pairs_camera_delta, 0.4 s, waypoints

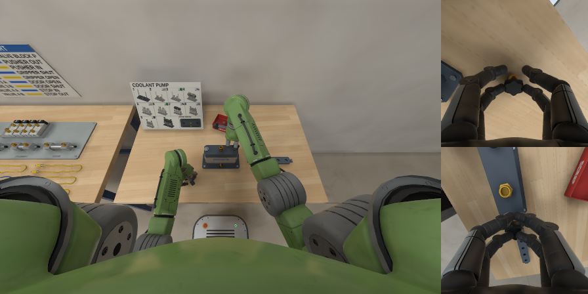R 59 -17 732, 1 49 87, 19 -86 48, 0, tips 19 -6 147, 18 6 147, -18 10 145, -18 -11 145. L -181 177 811, 0 50 87, -76 56 -32, 22, tips 19 19 146, 18 -19 146, -18 -23 147, -18 22 147. Base. Head 0 60. Camera 825, 0 -50 -86

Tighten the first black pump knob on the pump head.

R: position x=+1 y=+6 z=+11 rotation rx=-0.7 ry=+3.3 rz=+6.5 thumb thumb_x=+0 thumb_y=+2 thumb_z=-1 index index_x=+0 index_y=-2 index_z=-1 middle middle_x=+0 middle_y=-4 middle_z=+1 ring ring_x=+0 ring_y=+3 ring_z=+1 | L: position x=+0 y=-1 z=+2 rotation rx=+0.1 ry=+0.2 rz=+0.3 grip=+1 thumb thumb_x=+0 thumb_y=+0 thumb_z=+0 index index_x=+0 index_y=+0 index_z=+0 middle middle_x=+0 middle_y=+5 middle_z=-1 ring ring_x=+0 ring_y=-3 ring_z=-1 | base forward=+0 left=+0 turn_left=+0.0 | head pan=+0.1 tilt=-0.1
